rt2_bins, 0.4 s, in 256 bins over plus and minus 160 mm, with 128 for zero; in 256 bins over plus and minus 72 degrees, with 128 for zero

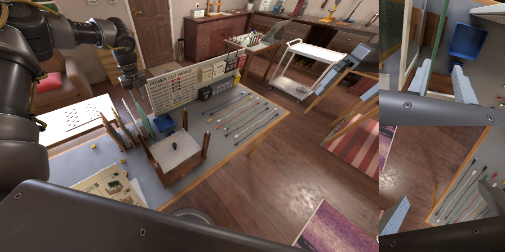R 520 -362 1232, 0 0 -100, 0 100 0, 110. L 602 383 1042, -1 1 -100, 74 -67 -1, 34. Base. Head 12 50. Camera 126 15 1454, 63 13 -77, 21 -98 0

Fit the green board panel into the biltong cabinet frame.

0 128 128 128 128 128 128 0 121 141 115 127 127 126 177 128 128 128 128 128
